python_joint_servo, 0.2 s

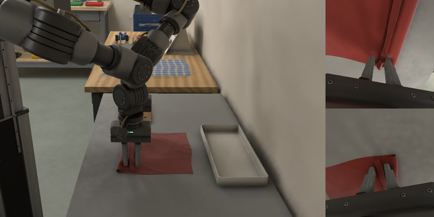R joints 72 -16 -116 63 -64 -6 47, 444 79 27, 0 0 -100, -82 -58 0, 23. L joints 69 36 -117 120 -62 -35 114, 326 247 28, 1 0 -100, -82 -58 -1, 23. Torso joints 905. Base. Camera 998 -600 569, -51 77 -39, 83 56 2
right.servo_j([1.256, -0.287, -2.027, 1.096, -1.112, -0.106, 0.814])
right.gripper.move(0.023)
left.servo_j([1.197, 0.635, -2.050, 2.089, -1.075, -0.605, 1.988])
left.gripper.move(0.023)
torso.move(0.905)
base.move(0.000, 0.000, 0.000)

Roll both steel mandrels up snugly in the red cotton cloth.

right.servo_j([1.306, -0.253, -1.989, 1.182, -1.151, -0.106, 0.853])
right.gripper.move(0.063)
left.servo_j([1.258, 0.600, -2.060, 2.139, -1.119, -0.573, 2.085])
left.gripper.move(0.011)
torso.move(0.906)
